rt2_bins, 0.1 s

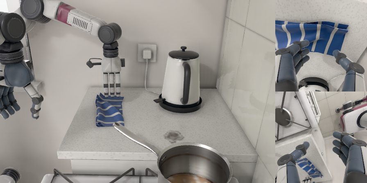R 508 -174 1063, 0 0 -100, -96 27 0, 60, tips 0 -40 145, 23 38 147, 0 38 147, -23 38 147. L 716 176 975, 0 0 -100, -12 99 0, 60, tips 0 40 145, 23 -38 147, 0 -38 146, -23 -38 146. Camera 843 -807 1416, -2 91 -41, 100 2 0

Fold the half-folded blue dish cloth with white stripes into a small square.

0 128 128 128 128 128 128 134 128 128 128 128 128 128 128 128 128 128 128 128 131 129 127 127 128 132 134 128 128 128 128 128 128 128 128 128 128 128 128
